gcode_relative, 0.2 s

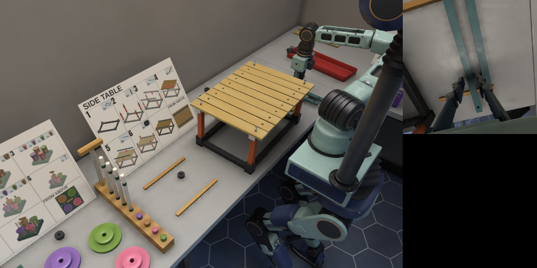R 324 -316 40, 0 0 -100, 0 -100 0, 33. Base. Camera -172 908 880, 49 -55 -67, -75 -67 0

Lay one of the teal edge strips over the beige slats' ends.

G91 G1 X0.3 Y-0.1 Z-5.1
